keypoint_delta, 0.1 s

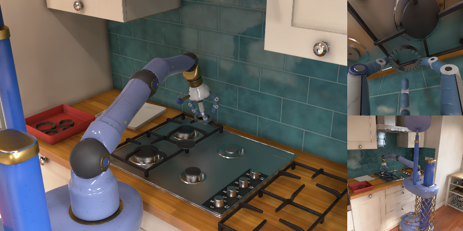R 111 793 1715, 28 95 13, 8 -16 98, 67, tips 0 -46 147, 38 25 147, -29 16 145. Base. Camera 882, -1 42 91, 100 3 0

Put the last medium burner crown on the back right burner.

R500500500501497515499502484t500508499i492489498m499501500 B500500500
